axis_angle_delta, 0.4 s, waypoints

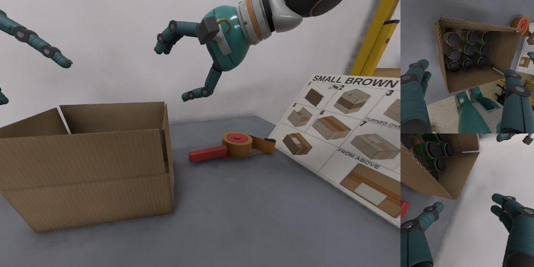R 519 48 1059, 43 79 -45, 16 42 89, 85, tips 0 -52 146, 12 51 147, -12 51 147. L 465 309 1051, 6 -42 -91, 15 -90 42, 126, tips 0 76 146, 12 -74 146, -12 -74 146. Base. Head 0 26. Camera 200 0 1072, 90 0 -44, 0 -100 0

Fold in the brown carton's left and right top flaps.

right position: -0.3 -0.7 -1.4; rotation: -0.22 -0.65 0.73 29.8; gripper: 8.6; thumb: 0.0 0.0 0.0; index: 0.0 0.0 0.0; middle: 0.0 0.0 0.0
left position: 0.2 0.0 -0.6; thumb: 0.0 0.0 -0.1; index: 0.0 0.0 0.0; middle: 0.0 0.0 0.0
base: 0.0 0.0 0.0
